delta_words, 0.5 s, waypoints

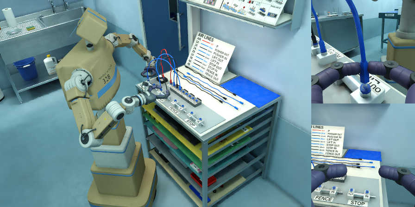R -32 783 1219, 77 9 63, 63 0 -77, 40, tips 0 -29 130, 0 28 131. L -173 1066 1853, -13 5 -99, -99 1 13, 6, tips 0 13 129, 0 -10 129. Base. Camera 1157, -6 58 81, 99 10 0

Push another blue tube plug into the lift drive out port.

R left 1 tipnear 1t500501501i500499500 L down 10 away 2 close 6t500487491i500518489 B500500501
